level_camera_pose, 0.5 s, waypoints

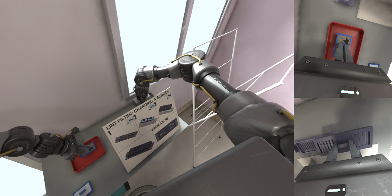R -39 630 495, -7 99 8, 78 0 62, 35. L -336 648 234, 33 91 26, 61 1 -79, 5. Base. Camera 1590, 0 73 69, 100 0 0
R490657374493599508578500562035 L416662308533591526561501421005 B500500500

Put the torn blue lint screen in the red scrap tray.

R490657374494599508578500562000 L416671308534590526561500421028
